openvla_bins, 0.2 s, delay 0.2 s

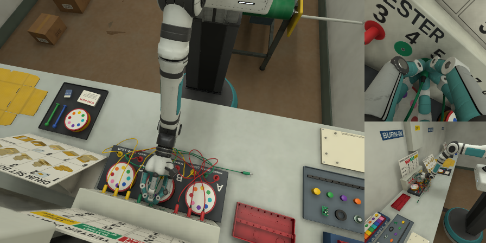R -102 264 645, -23 97 -9, -89 -17 41, 10, tips 0 -12 146, 11 -3 146, 6 12 147, -10 11 148, -14 -4 148. Base. Camera 819, -6 -39 -92

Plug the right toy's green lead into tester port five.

130 121 127 128 128 128 54 128 121 128 135 125 128 133 133 127 124 134 127 121 125 127 128 128 128
